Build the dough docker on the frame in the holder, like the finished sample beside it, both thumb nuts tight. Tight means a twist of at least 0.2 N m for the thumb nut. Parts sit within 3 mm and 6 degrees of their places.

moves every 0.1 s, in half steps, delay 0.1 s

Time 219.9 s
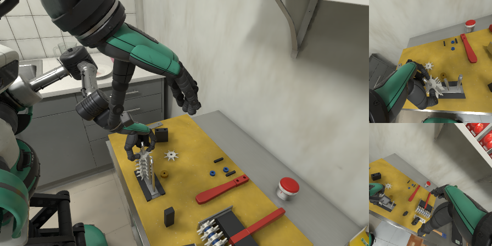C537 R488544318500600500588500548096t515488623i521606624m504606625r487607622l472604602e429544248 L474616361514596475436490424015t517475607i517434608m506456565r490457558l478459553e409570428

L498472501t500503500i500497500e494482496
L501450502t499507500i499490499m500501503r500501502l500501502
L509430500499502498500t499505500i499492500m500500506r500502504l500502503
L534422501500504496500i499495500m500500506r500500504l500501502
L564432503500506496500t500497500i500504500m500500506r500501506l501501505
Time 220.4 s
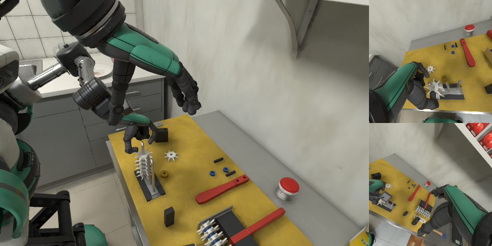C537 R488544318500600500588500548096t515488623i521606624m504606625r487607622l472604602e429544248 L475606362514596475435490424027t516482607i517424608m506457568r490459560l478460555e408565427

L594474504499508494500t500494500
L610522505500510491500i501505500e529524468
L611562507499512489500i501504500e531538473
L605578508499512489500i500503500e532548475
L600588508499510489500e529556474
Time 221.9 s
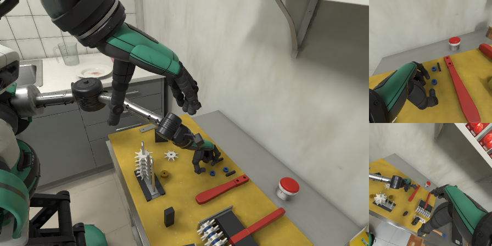C537 R488544318500600500588500548096t515488623i521606624m504606625r487607622l472604602e429545248 L527633365523593471422500438016t517475607i517431608m506457574r490460566l479461560e423590407

hold
L516518501
L530534501
L524534499
L511522499t500497500i500503500
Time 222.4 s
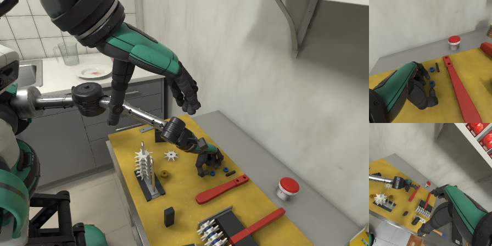C537 R488544318500600500588500548096t515488623i521606624m504606625r487607622l472604602e429545248 L531637365523593471422500438016t517475607i517431608m506457574r490460566l478461559e423592404

L501514502t500495500i500505500
L499510503i500505500
L500506500i500505500
Lt500498500i501505500
Lt500498500i501505500
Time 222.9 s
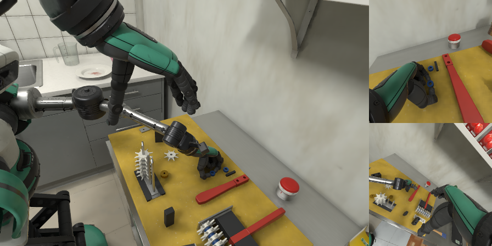C537 R488544318500600500588500548096t515488623i521606624m504606625r487607622l472604602e429545248 L531640365523593471422500438009t517471606i518437608m506457574r490460566l478461559e424594402

Lt500497500i501505500
L500502500t500501500i500501500
Lt500498499i500502498m500500499r500500499l500500499
Lt500495498i500504497m500500497r500500497l501500497
Li501505497
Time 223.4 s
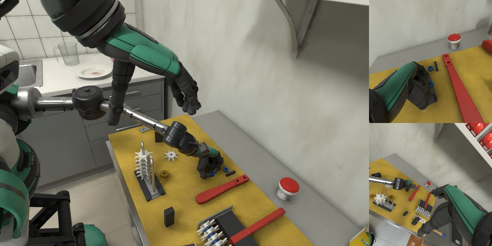C537 R488544318500600500588500548096t515488623i521606624m504606625r487607622l472604602e429545248 L532640365523593471422500438006t518469606i518440608m506457573r490460565l478461559e424594402

L498494501t500495498i501507497m500500497r500500497l501499497
L498484501t500495498m500500497r500500497
L488458499t500496498i501507497m500500497r500500497l500500498
L474436497500502500500t500498499i501505498m500500497r500500497l500500498
L454416498500504500500t500499499m500500497e485450550
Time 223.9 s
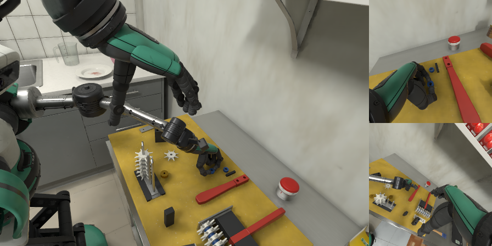C537 R489544318500600500588500548096t515488623i521606624m504606625r487607622l472604602e429545248 L530634365523593471422500438005t518468606i518440608m506457568r490460561l479460555e424592403

L438410497500506500500t500498499r500499498l500499499e479444560
L426410495500508500500t500497498i501506497m500499498l500499499e471448566
L416418493499510503500m500499498r499499498l500499499e469454563
L409422492499512503500t499496498i501507497m500499498l500499498
L401426490499512503500t499495497m500499498r500499498
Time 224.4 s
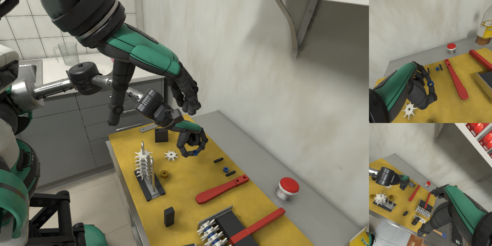C537 R488544318500600500588500548096t515488623i521606624m504606625r487607622l472604602e429544248 L512612364522593469418500443005t518468606i518440608m506456564r490459558l478459552e418580419

L392438490501512502500
L388450491501510502500r500499499e458474555
L394466493499510503500r499499499e459478548
L405480494499508503500e464486540
L428494496e472490530
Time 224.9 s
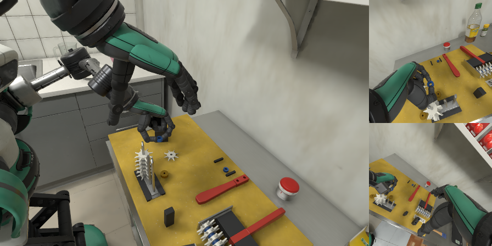C537 R488544318500600500588500548096t515488623i521606624m504606625r487607622l472604602e429544248 L484599361519593467413501450006t518468606i518440609m506455563r490458556l478458551e407572433

L450498498501504502500e480492519
L468502498e488498513
L482504500t500498499i501506497r500499500
L493502499t500500499i501504498m500500501r500500501l500500501
Lm500501502r500500502
